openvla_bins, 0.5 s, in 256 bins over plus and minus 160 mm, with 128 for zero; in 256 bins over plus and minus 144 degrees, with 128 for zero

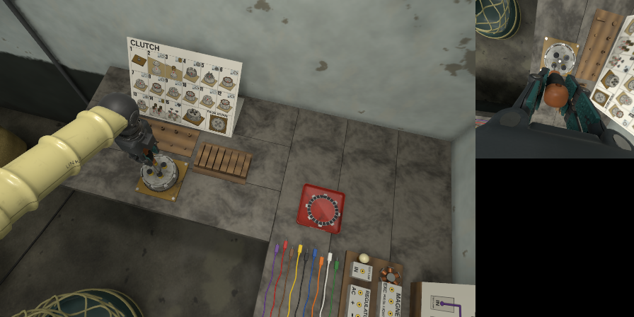R -263 -14 884, -1 38 93, 34 -87 36, 31. Base. Camera 1071, 0 -40 -91

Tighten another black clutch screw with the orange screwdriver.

126 123 122 128 117 104 0 128 128 128
